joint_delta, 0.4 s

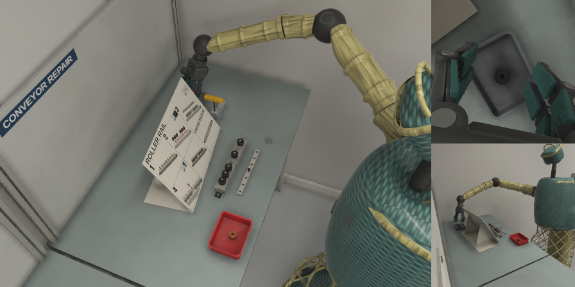R joints 107 34 51 70 128 54 -40, 966 -257 949, 17 29 -94, 86 -51 0, 71. Torso joints 665. Base. Camera 140 669 2128, 37 -50 -78, -82 -58 -2

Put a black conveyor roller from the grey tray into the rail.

R488498502491500496494473 B500500500
